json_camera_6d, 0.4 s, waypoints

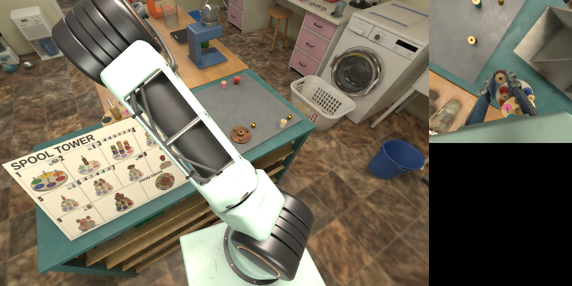R -215 -139 761, 1 59 81, -13 80 -58, 25. Base. Head -18 54. Camera 696, 0 -58 -81
{"arm": {"position": [-0.215, -0.139, 0.761], "rotation": [0.991, 0.104, -0.086, -0.134, 0.801, -0.583], "gripper": 0.025}, "base": [0.000, 0.000, 0.000], "head": [-0.306, 0.949]}

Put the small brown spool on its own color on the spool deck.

{"arm": {"position": [-0.324, -0.138, 0.740], "rotation": [0.990, 0.116, -0.084, -0.143, 0.800, -0.582], "gripper": 0.017}, "base": [0.000, 0.000, 0.000], "head": [-0.306, 0.948]}
